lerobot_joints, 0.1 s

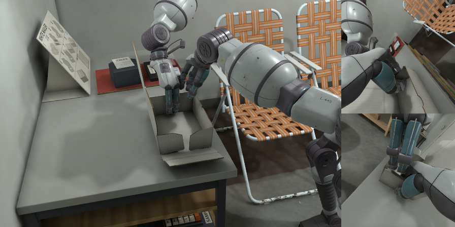R joints 109 43 -110 88 123 -43 -64, 722 -129 827, 0 0 -100, 3 100 0, 6, tips 22 53 153, 30 80 154, 6 80 153. L joints 73 30 -59 108 65 -60 -39, 670 -82 904, 35 -11 -93, 8 99 -9, 43, tips 21 -26 153, 31 -87 155, 6 -91 154. Torso joints 469. Base. Camera 956 1006 1470, -17 -85 -50, -97 23 -6
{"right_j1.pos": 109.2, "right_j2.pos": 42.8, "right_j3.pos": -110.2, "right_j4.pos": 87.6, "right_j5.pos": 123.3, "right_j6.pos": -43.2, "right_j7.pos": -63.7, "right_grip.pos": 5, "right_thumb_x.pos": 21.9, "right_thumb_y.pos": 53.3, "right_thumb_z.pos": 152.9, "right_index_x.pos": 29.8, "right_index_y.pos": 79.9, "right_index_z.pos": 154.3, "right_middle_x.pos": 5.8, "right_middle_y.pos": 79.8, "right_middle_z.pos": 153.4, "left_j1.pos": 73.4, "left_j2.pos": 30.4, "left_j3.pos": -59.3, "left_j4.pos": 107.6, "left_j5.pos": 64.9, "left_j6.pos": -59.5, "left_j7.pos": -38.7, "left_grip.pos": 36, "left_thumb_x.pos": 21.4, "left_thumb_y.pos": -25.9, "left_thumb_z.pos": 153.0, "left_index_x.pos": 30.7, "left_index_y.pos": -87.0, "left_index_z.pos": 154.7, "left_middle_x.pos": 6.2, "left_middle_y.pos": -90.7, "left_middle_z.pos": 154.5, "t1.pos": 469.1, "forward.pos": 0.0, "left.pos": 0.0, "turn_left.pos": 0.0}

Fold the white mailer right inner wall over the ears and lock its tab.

{"right_j1.pos": 109.1, "right_j2.pos": 42.8, "right_j3.pos": -110.2, "right_j4.pos": 87.6, "right_j5.pos": 123.2, "right_j6.pos": -43.1, "right_j7.pos": -63.7, "right_grip.pos": 0, "right_thumb_x.pos": 21.6, "right_thumb_y.pos": 57.0, "right_thumb_z.pos": 151.5, "right_index_x.pos": 29.7, "right_index_y.pos": 78.3, "right_index_z.pos": 153.5, "right_middle_x.pos": 5.9, "right_middle_y.pos": 77.5, "right_middle_z.pos": 152.6, "left_j1.pos": 81.4, "left_j2.pos": 24.7, "left_j3.pos": -66.2, "left_j4.pos": 107.4, "left_j5.pos": 53.9, "left_j6.pos": -75.9, "left_j7.pos": -27.4, "left_grip.pos": 37, "left_thumb_x.pos": 21.5, "left_thumb_y.pos": -25.4, "left_thumb_z.pos": 153.0, "left_index_x.pos": 30.1, "left_index_y.pos": -89.7, "left_index_z.pos": 154.7, "left_middle_x.pos": 6.2, "left_middle_y.pos": -90.6, "left_middle_z.pos": 154.4, "t1.pos": 469.2, "forward.pos": 0.0, "left.pos": -0.1, "turn_left.pos": 0.0}
